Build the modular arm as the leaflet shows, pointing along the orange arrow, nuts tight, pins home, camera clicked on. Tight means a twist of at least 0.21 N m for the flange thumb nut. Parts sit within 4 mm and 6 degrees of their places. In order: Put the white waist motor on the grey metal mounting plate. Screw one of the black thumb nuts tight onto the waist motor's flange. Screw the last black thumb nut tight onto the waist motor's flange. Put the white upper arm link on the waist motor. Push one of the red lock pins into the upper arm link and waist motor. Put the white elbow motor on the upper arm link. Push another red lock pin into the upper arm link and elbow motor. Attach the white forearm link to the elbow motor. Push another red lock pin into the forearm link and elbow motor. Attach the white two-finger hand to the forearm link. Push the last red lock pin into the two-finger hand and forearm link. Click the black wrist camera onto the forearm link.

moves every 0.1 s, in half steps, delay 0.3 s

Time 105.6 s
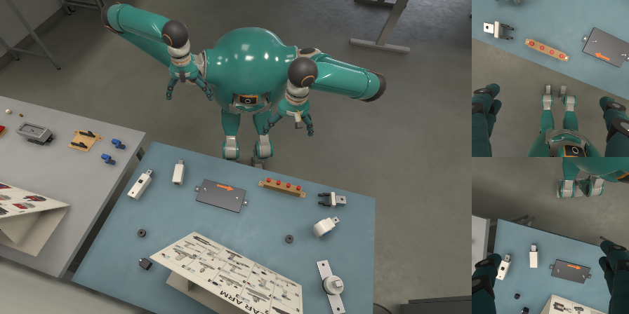C559 R457665415500600501600500504126t500425646i512574647m488574647e399620460 L539666374500600500400500496126t500575645i512426647m488426647e601641399

hold
R500496500e504492508 L500494500
R499484502e510474519 L499482502e497488501
R501466503e517452530 L501466503498500499500e497472503
R501454503498500499500e522440533 L501454503e497458508
R501444503e524436534 L499442502e496448511
R499446502e523436530 L499444502e496446511
R499456502e521440525 L499454502e497454509
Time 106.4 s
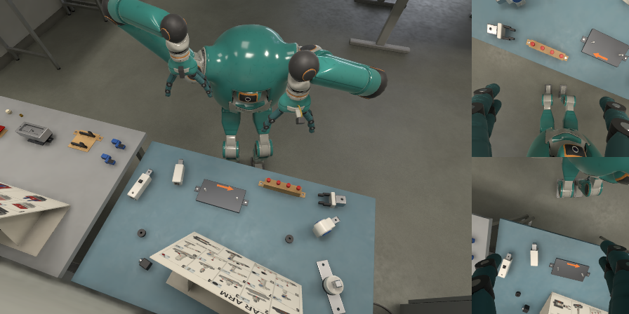C559 R457659416500600500600500504126t500425646i512574647m488574647e402611466 L539659375500600499400500496126t500575645i512426647m488426647e601635400

R500460500497500501500e518444521 L500460500498500499500e499460508
R500456500e517444519 L500456500e497456509
R500458500e510446512 L499458502e498458510
R500460500e507446509 L499458502e496460511
R500460500e506446506 L501460498e495460513
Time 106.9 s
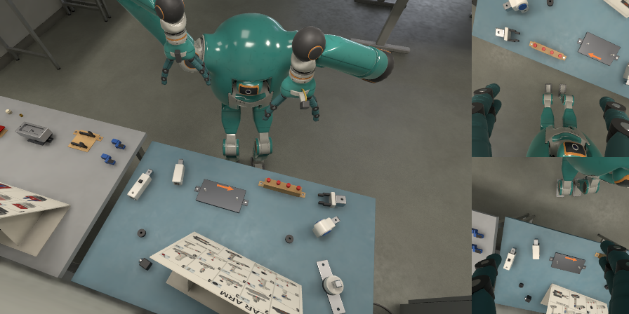C559 R457646416500600499600500504126t500425646i512574647m488574647e408595473 L539645375500600498400500496126t500575645i512426647m488426647e599622403

R501466498502500501500e508446503 L499468497502500501500e496466511
R499480496503500499500e507448498 L499484496e496476511
R500496494503500499500e504470495 L500502494502500501500
R499502496 L499506496502500501500
hold
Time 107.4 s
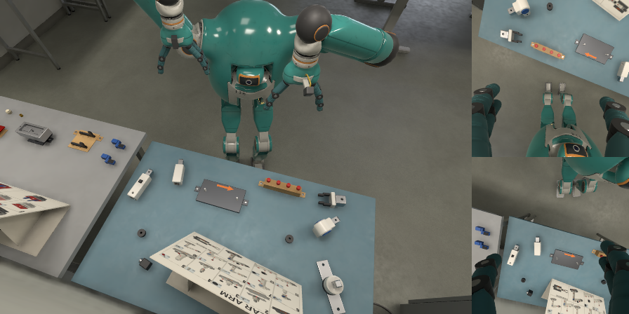C559 R457636416500600500600500504126t500425646i512574647m488574647e410580474 L539636375500600499400500496126t500575645i512426647m488426647e598612406

hold
hold
L517510495500490500500t500497500i500504500m500504500e516496508
L532526488500478500500t500488500i500512500m500512500e533492516
L552542480500466500500t500488500i500512500m500512500e548488526
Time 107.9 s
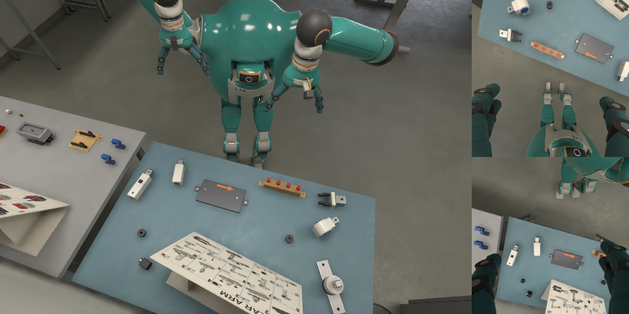C559 R457637415500600501600500504126t500425646i512574647m488574647e410579473 L539637375500600500400500496126t500575645i512426647m488426647e598612406

L565554474500456500500t500490500i500511500m500511500e556488533
L579562469500446500500t500493500i500511500m500511500e562504533
L589572466500440500500t500494500i500511500m500511500e561524526
L592578463500436500500t500494500i500511500m500511500e559532525
L589574464498438499500t500494500i500510500m500510500
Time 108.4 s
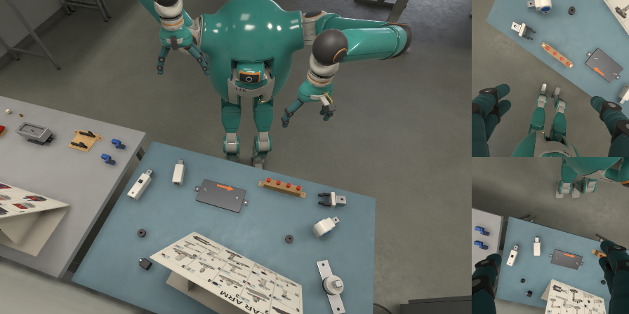C559 R457637415500600500600500504126t500425646i512574647m488574647e410579474 L553650369500600500407500463102t500561646i512442647m488442647e611611413

L581568470500444500500t500493500i500504500m500504500
L573560473500450500500t500492500i500504500m500504500
R500500500 L557546478498460499500t500491500i500503500m500503500
L540532485498472499500t500496500i500507500m500507500
L520516492500486500500t500501500i500501500m500501500
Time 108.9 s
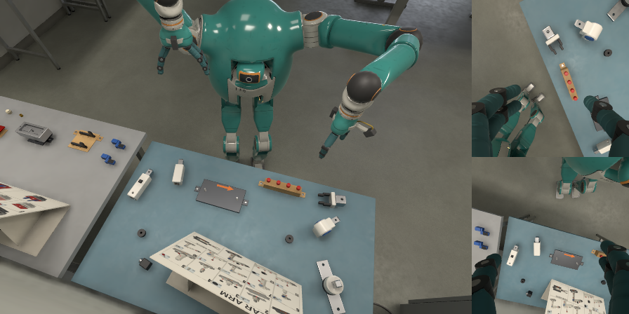C559 R457637415500600500600500504126t500425646i512574647m488574647e410580473 L576669360500600500440500420081t500551646i512453647m488453647e623620418

Lt500498500
Lt500490499i500507499m500507499
L500498500t500498500i500499500m500499500
Lt500495500i500504500m500504500 B501500499
Lt500503500i500496500m500496500 B508502492
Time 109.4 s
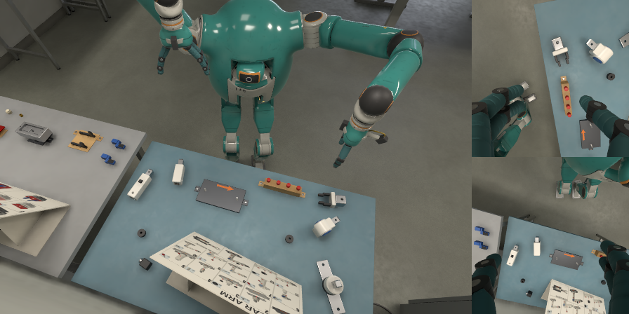C559 R457637415500600500600500504126t500425646i512574647m488574647e410579473 L582674358500600500451500413070t500545646i512458647m488458647e625622419

B520504479
B535507465
B547509454
Lt500501500 B556510445
B558510442
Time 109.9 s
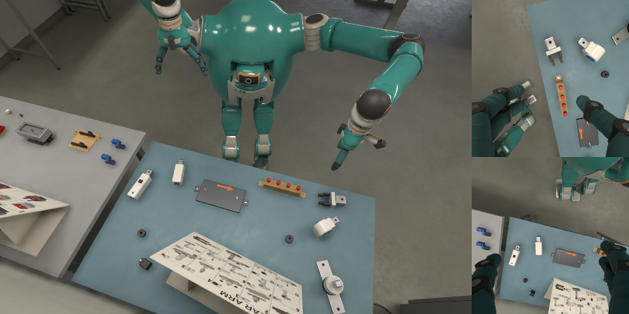C559 R454636412500600500600500498126t500425646i512574647m488574647e411579472 L576673348500600499446499416070t500544646i512457647m488457647e623621405

B557510443
B552509448
B542508457
B530506469
L500496506 B515503484
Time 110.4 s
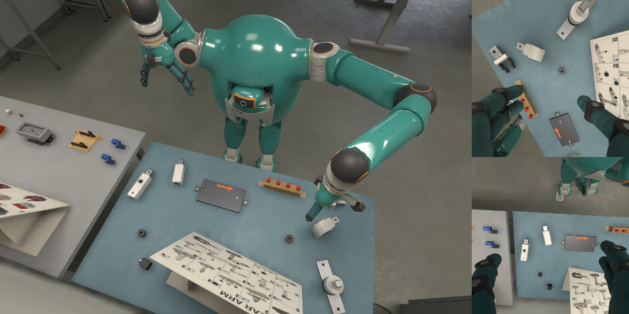C559 R444637394500600500597500477126t500425646i512574647m488574647e414580463 L550674306500600500430500429071t500545646i512457646m488457646e608621354

hold
hold
hold
hold
hold
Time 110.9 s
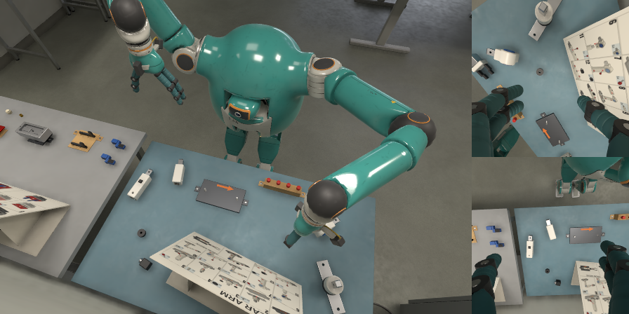C559 R440637391500600500596500472126t500425646i512574647m488574647e414579461 L541673297500600500426500433071t500545646i512457646m488457646e601621341

hold
hold
hold
hold
L501502498500498500500
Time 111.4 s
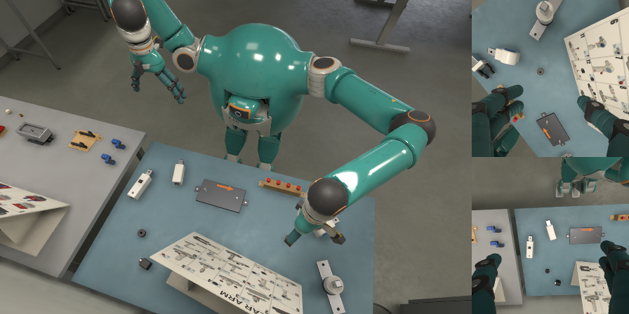C559 R441637391500600500596500472126t500425646i512574647m488574647e414579461 L541674297500600500426500433071t500545646i512457646m488457646e602622341

L510510491500492500500
L521522482500484500500
L534534472500472500500
L545546463500462500500
L555556454500454500500
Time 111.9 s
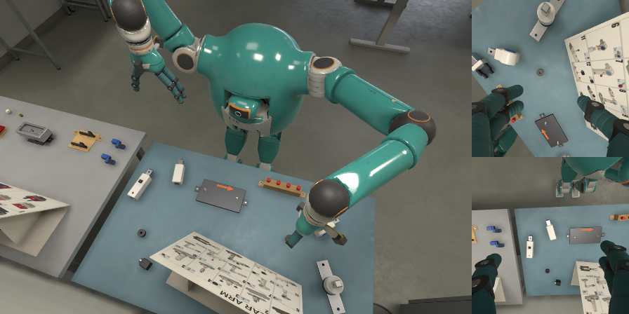C559 R440637391500600500596500472126t500425646i512574647m488574647e414579461 L543676295500600500430500429071t500545646i512457646m488457646e602623341

L561564448500448500500
L565566445500446500500
L565568445500446500500
L565568445498444499500
L565566445498446499500
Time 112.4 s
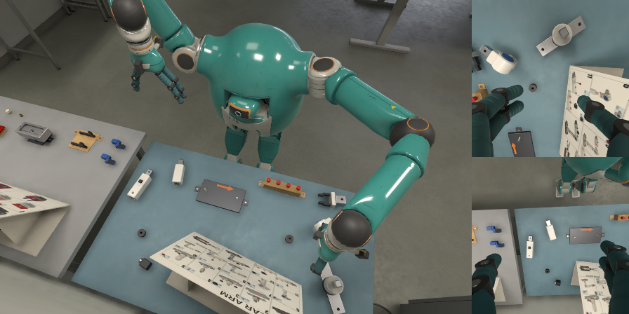C559 R441637391500600500596500472126t500425646i512574647m488574647e414579461 L558691282500600500466500406071t500545646i512457646m488457646e605629341

L558560451498454499500
L546554461500462500500
L530544475501474498500
L516534485498486499500
L505520493498494499500
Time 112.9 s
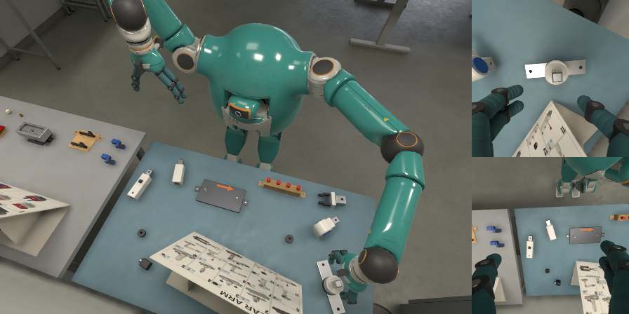C559 R441637390500600500596500472126t500425646i512574647m488574647e414579461 L574708269500600500511501401071t500545646i512457646m488457646e602639338

hold
hold
hold
L499516502
L497534501498500499500
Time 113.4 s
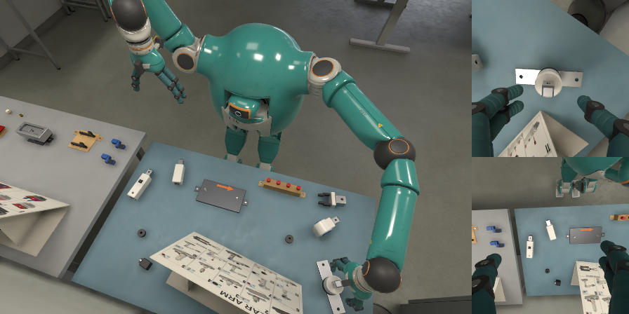C559 R441637391500600500596500472126t500425646i512574647m488574647e414579461 L576713267500600500518500402071t500545646i512457646m488457646e601642337

L495554502
L495562502499502497500
L499558502
L500546500500500500500
L500532500
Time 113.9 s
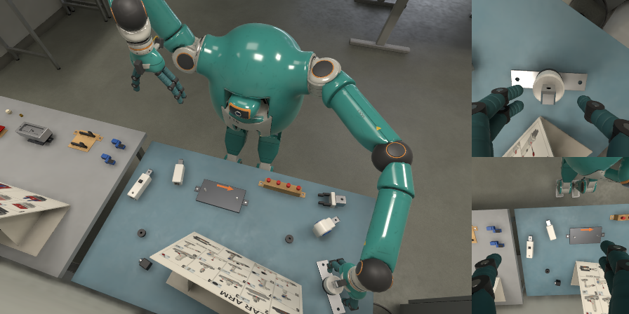C559 R441637390500600500596500472126t500425646i512574647m488574647e414579461 L576723268501600499518499402071t500545646i512457646m488457646e600647337

L500522500
L500512500
hold
hold
Lt500496500i500504500m500504500
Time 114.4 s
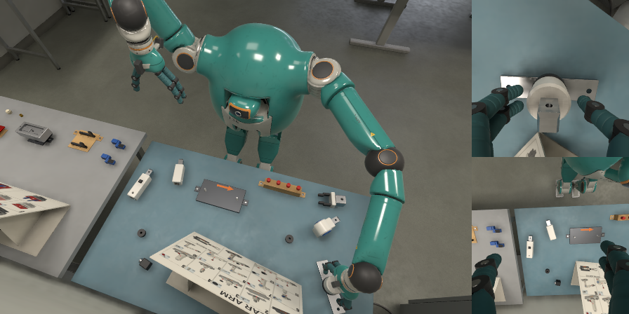C559 R441637391500600500596500472126t500425646i512574647m488574647e414579461 L576731268501600500518499402071t500545646i512457646m488457646e598651336

Lt500488500i500512500m500512500
Li500512500m500512500
Lt500488500i500512500m500512500
Lt500497499i500502500m500502500
Lt500488497i500509498m500508498
Lt500477492i500518495m500517495
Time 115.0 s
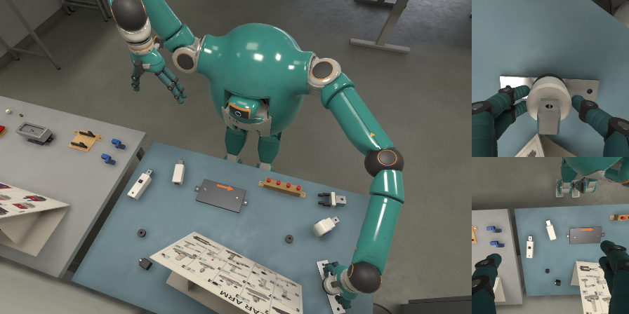C559 R441637391500600500596500472126t500425646i512574647m488574647e414579461 L576731268501600499517499402050t500534646i512466647m488467647e598651336

Lt500469488i500525493m500524493
Lt500471489
Lt500469488i500527492m500525493
L500496500
L500490500
L500482500
L500470500
L500464500
L500462500
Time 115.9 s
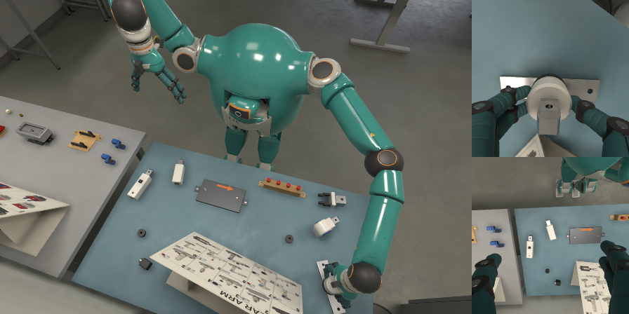C559 R441637390500600500596500472126t500425646i512574647m488574647e414580461 L576731268501600500517499402045t500531645i512468646m488469646e599650336

L500466500
L500478500
L499492502
hold
hold
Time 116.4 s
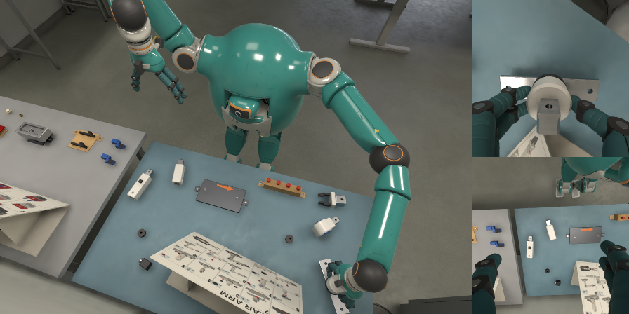C559 R441637390500600500596500472126t500425646i512574647m488574647e414579461 L576723268501600499517499402045t500531645i512468646m488469646e600646337

L488484510500508500500e506482502
L475470523500520500500
L459454536500530500500
L448446549500540500500
L435436557500548500500
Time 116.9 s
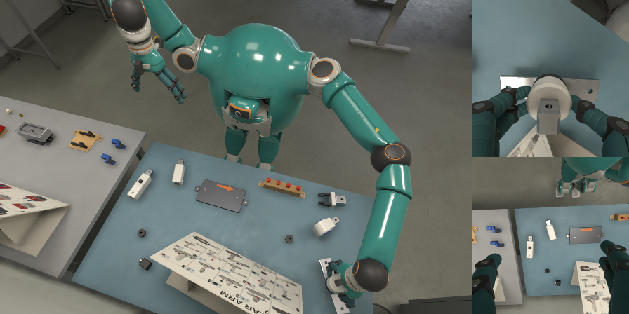C559 R441637390500600500596500472126t500425646i512574647m488574647e414579461 L574721269501600499513499401045t500531645i512468646m488469646e602643337

L426434565500552500500
L417448572502554501500
L415468578503556499500
L409488580503556499500
L409504580500556500500e472494488
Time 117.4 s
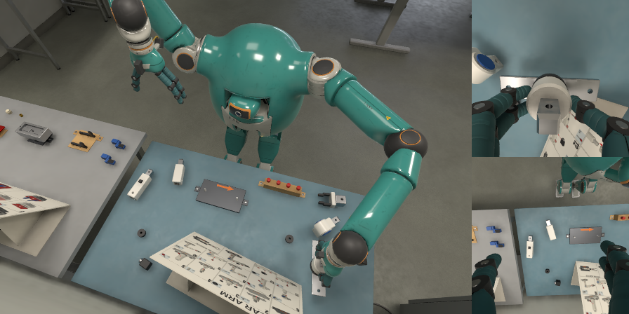C559 R441637390500600500596500472126t500425646i512574647m488574647e415579461 L557706284501600498472498404045t500531645i512468646m488469646e606634340

L409512580502554501500e463498485
L409514582502554501500e456504482
L408516579500554500500e448510479
L410516578500554500500e442514479
L410514578502554501500e433512480
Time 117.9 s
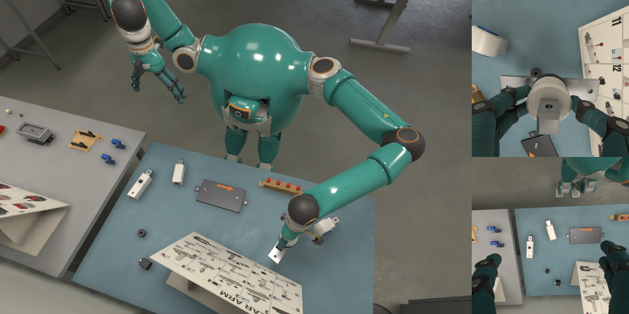C559 R441637390500600500596500472126t500425646i512574647m488574647e415579461 L533706305501600499428500430045t500531645i512468646m488469646e598633337

L408512579502554501500e423510483
L409516582501554498500e416514487
L409516580500554500500e410514491
L409518580502554501500e406516496
L413520577500552500500e406518500
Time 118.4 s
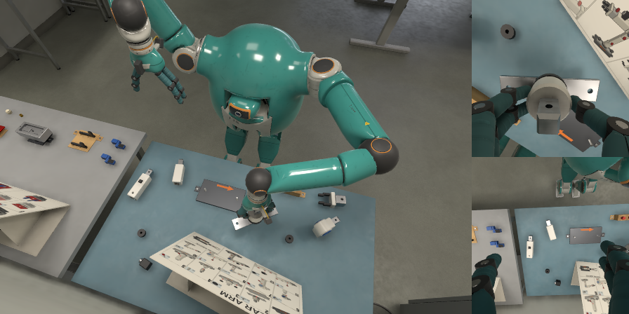C559 R441637390500600500596500472126t500425646i512574647m488574647e415579461 L508711327500600499403500474045t500531645i512468646m488469646e578637332

L422516568500548500500e413516507
L436518560502540501500e426516510
L459522536499524502500
L481526517499512502500
L494516504
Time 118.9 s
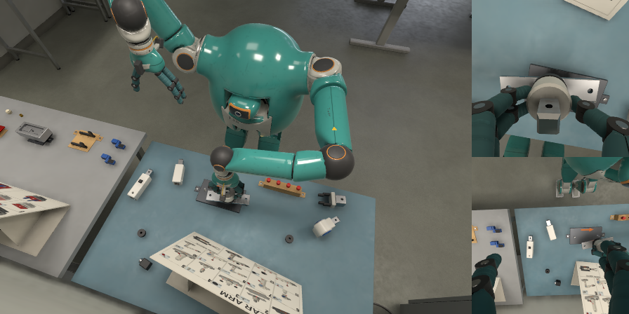C559 R440637390500600500596500472126t500425646i512574647m488574647e415579461 L485716347501600499402501522045t500531645i512468646m488470646e555642332

hold
L500498500
hold
hold
L501502504
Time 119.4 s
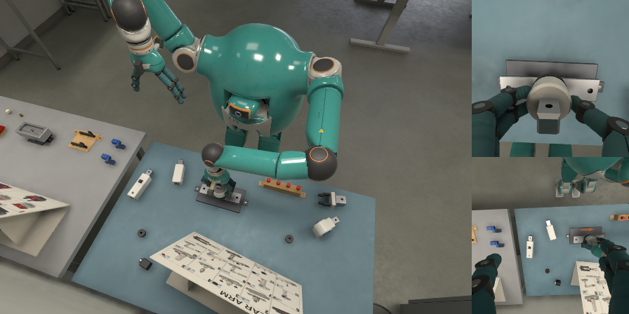C559 R441637390500600500596500472126t500425646i512574647m488574647e414580461 L481721350500600499405500530045t500531645i512468646m488470646e552644333

L501508509
L500508511500502500500
L501506509
L500504506
L499504502
L500504500
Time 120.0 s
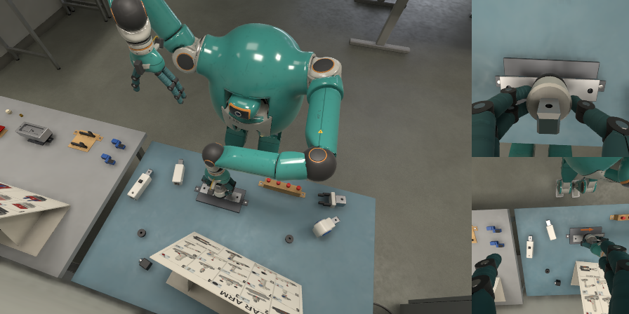C559 R440637390500600500596500472126t500425646i512574647m488574647e414580461 L481723352500600499405500531045t500531645i512468646m488470646e551646333

L500506500
L500508500
L500510500
L500512500
L500514500
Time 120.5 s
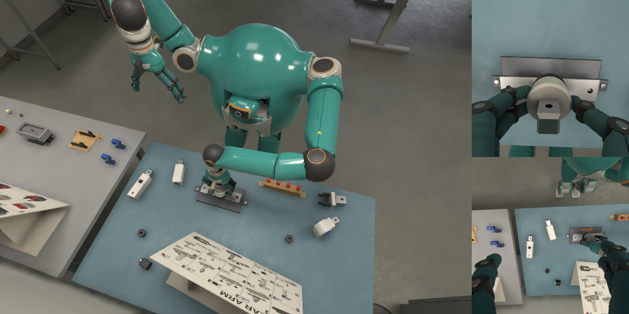C559 R441637390500600500596500472126t500425646i512574647m488574647e414580461 L481725352500600499405500531045t500531645i512468646m488470646e551647333

L500510500
L500506500
hold
hold
hold
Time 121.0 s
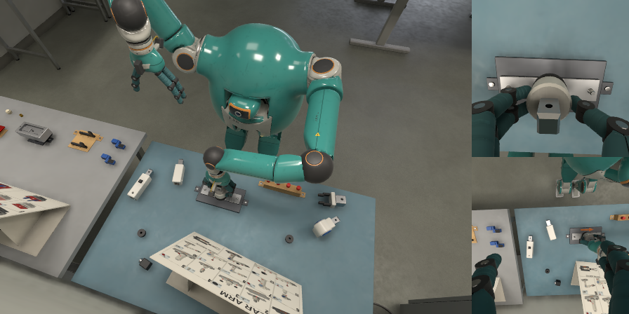C559 R440637390500600500596500472126t500425646i512574647m488574647e414580461 L481729352499600499405500531045t500531645i512468646m488470646e551649333

L500502500t500484496i500514497m500513497
Lt500501500i500501500m500501500
Lt500502500i500499500m500499500
Lt500502500i500497500m500497500
Lt500503500i500497500m500496500
L500502500t500508500i500492500m500492500
Lt500508500m500492500
Li500496500m500495500
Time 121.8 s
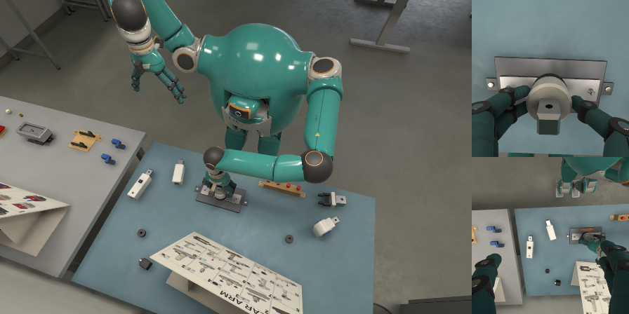C559 R441637390500600500596500472126t500425646i512574647m488574647e414580460 L481729352499600499405500531051t500534645i512465646m488466646e550649333

hold
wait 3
L500494500
L500484500
L500472500t500500501
L500458500
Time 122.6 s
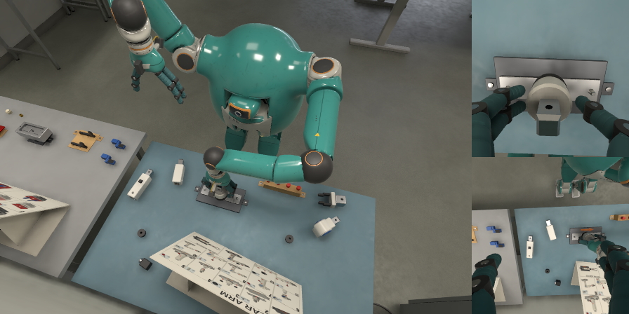C559 R441637390500600500596500472126t500425646i512574647m488574647e414580461 L481729353500600499405500531065t500542645i512459646m488460646e551649333

L508444495
L523430485500498500500
L543434469500494500500
L564450453500490500500
L577468445503488499500
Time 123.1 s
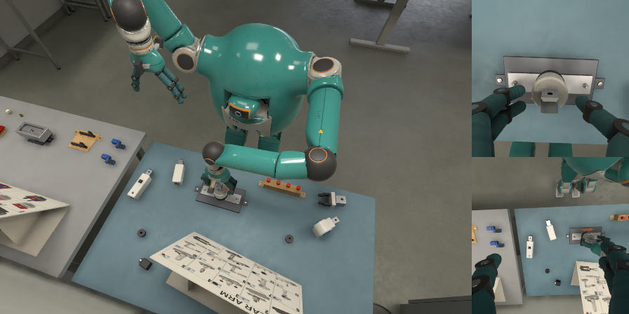C559 R440637391500600500596500472126t500425646i512574647m488574647e414580461 L482718352499600499405500531065t500542646i512459646m488460646e554642332

L583476441503488499500e591476501
L585480441500488500500
L585484441500488500500
L583502441501488498500
L580520442501486498500
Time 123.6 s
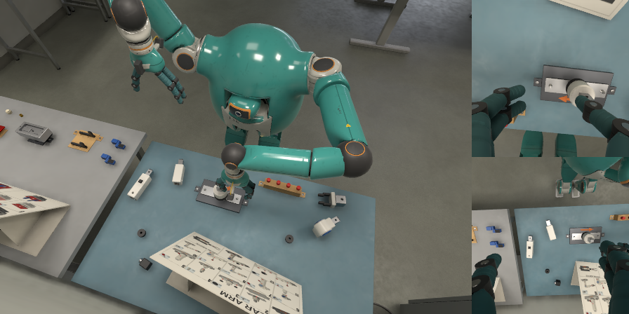C559 R441637390500600500596500472126t500425646i512574647m488574647e415579461 L501707338499600499402499521065t500542646i512459646m488460646e578634332

L577538445500486500500
L577550447500488500500
L574554448500488500500
L572554447500488500500e543514516
L570554449498488499500
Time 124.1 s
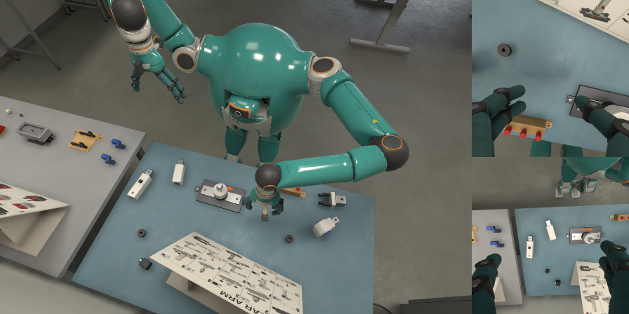C559 R440637390500600500596500472126t500425646i512574647m488574647e414579461 L523711323499600500400499509065t500542646i512459646m488460646e597637336

L566552454498490499500
L552546463500492500500
L533540478500494500500
L517528489
L506514496
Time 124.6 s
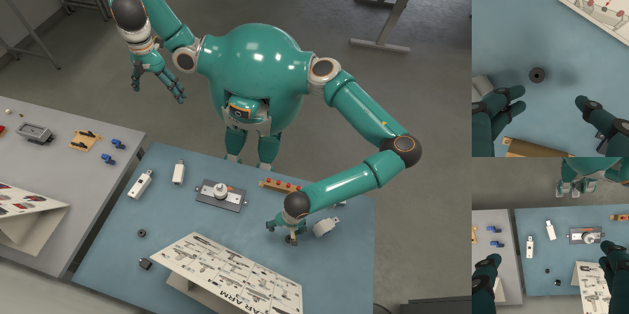C559 R441637391500600500596500472126t500425646i512574647m488574647e414579461 L542726310500600500400500499065t500542646i512459646m488460646e606642340

hold
hold
hold
L498512499t500495500i500505501m500505501
L498524499i500505501
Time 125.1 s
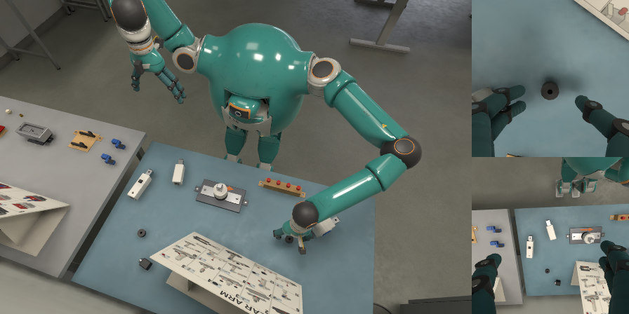C559 R441637391500600500596500472126t500425646i512574647m488574647e414579461 L545731307500600500400500497065t500542646i512459646m488460646e607644340

L500528500t500495500i500505500m500505500
L500526500t500495500i500505500m500505500
L500522500t500496499i500503499
L500516500t500486497i500511498m500511498
L500508500t500496499i500503499m500503499
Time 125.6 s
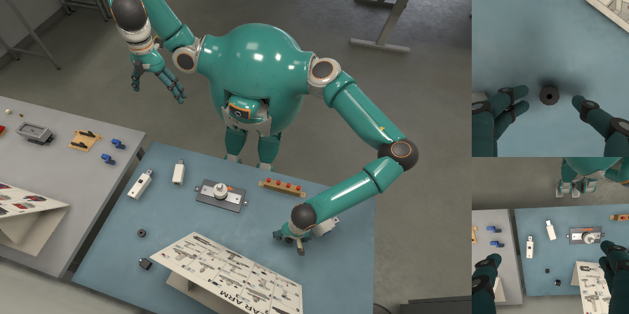C559 R441637390500600500596500472126t500425646i512574647m488574647e415579461 L545736307500600500400500497054t500536646i512465647m488465647e606647339

Lt500501500i500500501m500499500
Lt500506502i500497501m500496501
Lt500504501
Lt500497501i500504500m500504501
Lt500488500i500512500m500512500
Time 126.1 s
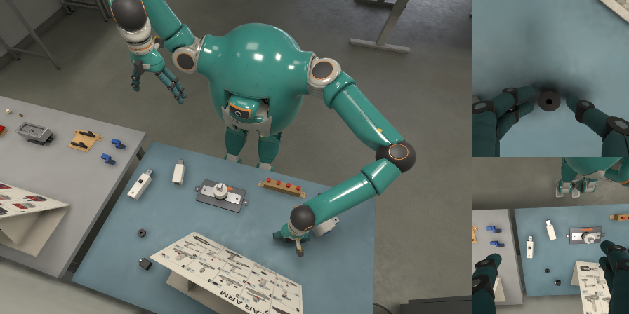C559 R441637391500600500596500472126t500425646i512574647m488574647e414579461 L545738307500600500400500497046t500532645i512469647m488469646e605648339

Lt500488500i500512500m500512500
Lt500487500i500512500m500513500
Lt500497499i500503499m500503499
Lt500487495i500510497m500510497
Lt500476488i500518492m500518492
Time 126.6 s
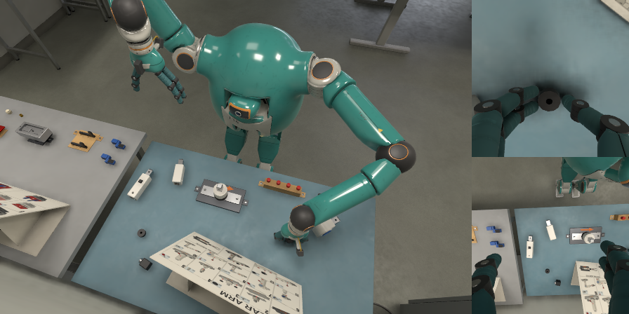C559 R441637391500600500596500472126t500425646i512574647m488574647e414579461 L545738307500600500400500497025t500521646i512480647m488480647e605648339

Lt500470484i500523490m500523490
Lt500472485m500523490
Li500523491m500524490
L500498500t500473486i500523490
L500488500
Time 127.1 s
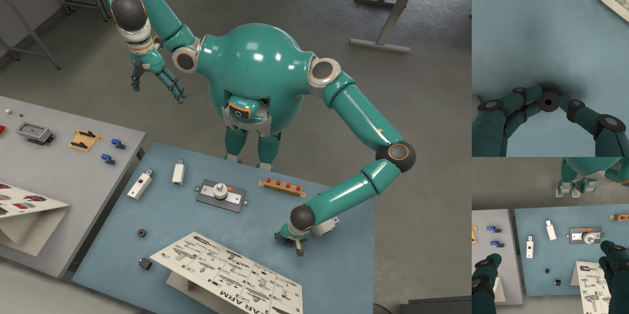C559 R441637390500600500596500472126t500425646i512574647m488574647e414579461 L545738307500600500400500497019t500518644i512481646m488481646e605648339

L500476500
L500466500
L500464500
L499478502
L500492500
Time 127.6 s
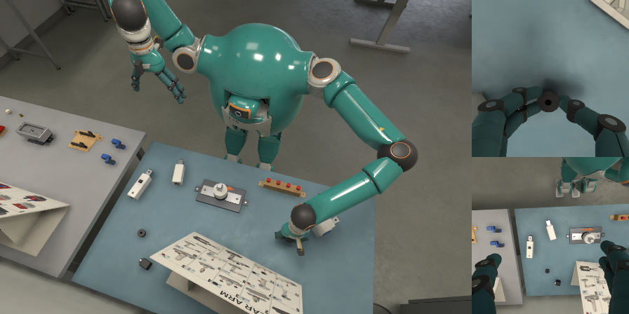C559 R441637390500600500596500472126t500425646i512574647m488574647e414579461 L545734307500600499400500497019t500518644i512482646m488481646e606646340

hold
hold
L484498514500508500500
L469496527500518500500
L449494541500530500500e474494489
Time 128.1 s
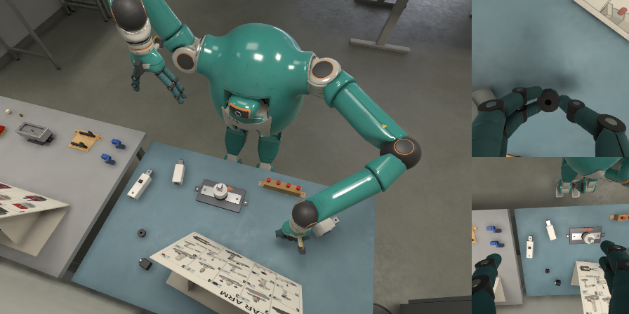C559 R441637390500600500596500472126t500425646i512574647m488574647e414579461 L545731307500600499400500497019t500518644i512482646m488481646e607645340

L434492553498538499500e464494483
L421490565498546499500e452500480
L413490575501552498500e442504477
L409484576500554500500e429500479
L410490578501554498500
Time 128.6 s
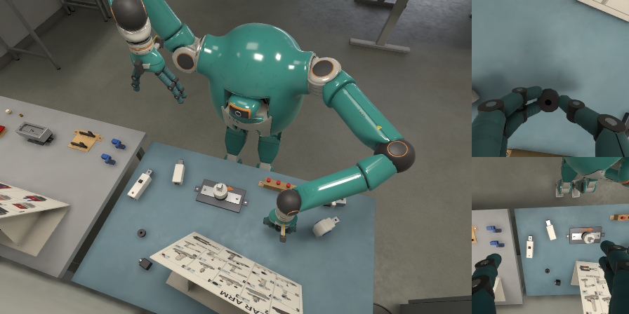C559 R440637390500600501596500472126t500425646i512574647m488574647e414579460 L530729320500600499404500526019t500518644i512482646m488481646e599644336

L410486574500552500500
L414490573503550499500
L424492564500546500500
L439498550500536500500
L463510531500522500500
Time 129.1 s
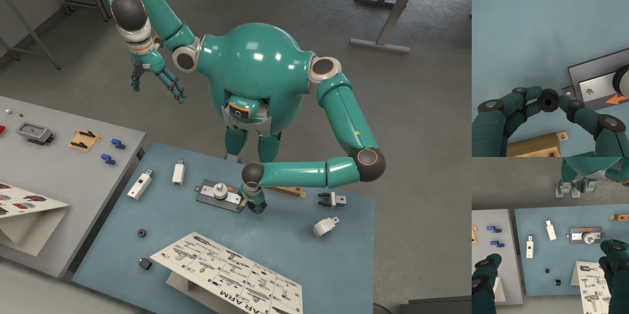C559 R441637390500600500596500472126t500425646i512574647m488574647e415579461 L506726340500600499428501569019t500518644i512482646m488481646e577645331

L483522513500510500500
L497518503t500474487m500525489
L500506500
hold
hold
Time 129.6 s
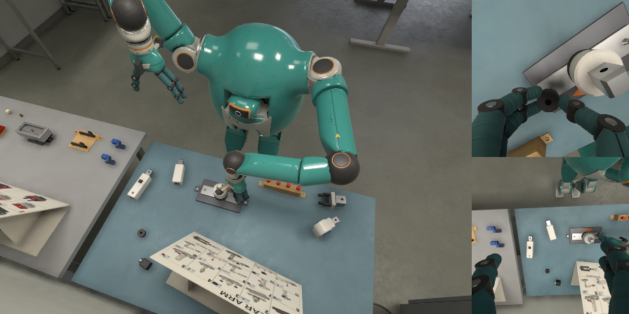C559 R441637390500600500596500472126t500425646i512574647m488574647e415579461 L497728347500600499442501581019t500518644i512482646m488481646e567648331

L500510500498500499500
L500516500497500497500
L499516502497500497500
L498510499
L500508500
L500508500
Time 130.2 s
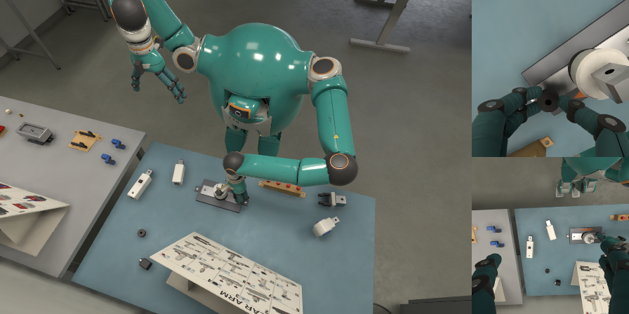C559 R441637390500600500596500472126t500425646i512574647m488574647e415579461 L497730347501600497442503581019t500518644i512482646m488481646e565650331

L500510500
L500508500
L500504500
hold
hold
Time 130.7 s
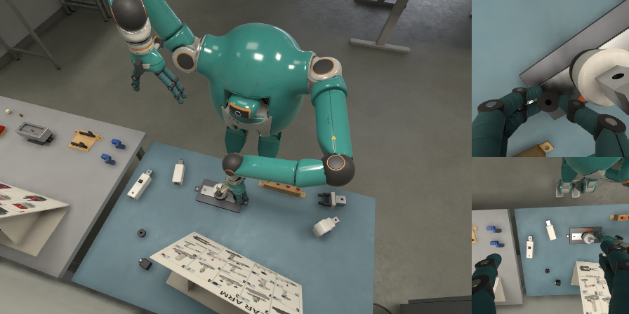C559 R441637390500600500596500472126t500425646i512574647m488574647e415579461 L497733347502600497442504581019t500518644i512482646m488481646e565651331

L500502500500528500500e496490499
L502500501500558500500
L502500501500576500500
L502502501500584500500
L502502501500580500500
L502500501500568500500
